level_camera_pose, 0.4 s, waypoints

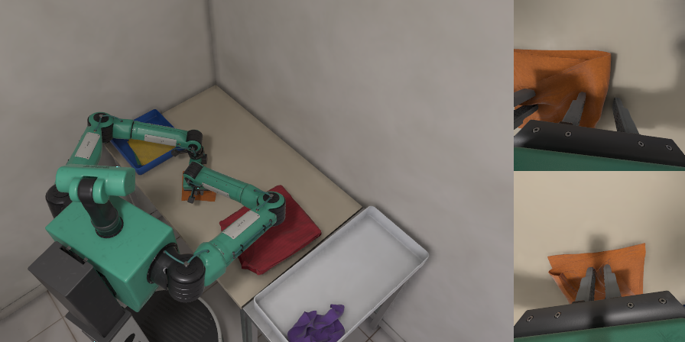R -257 1526 1069, -4 97 23, -100 -4 -3, 15. L -266 1530 1183, 0 100 -4, 9 4 100, 45. Base. Camera 1543, 0 79 61, 100 0 0
R436882517496597523400496497015 L433882546500600496509504600045 B500500500

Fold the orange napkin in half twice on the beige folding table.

R436882517497597523400497497011 L433884546500600497509503600045
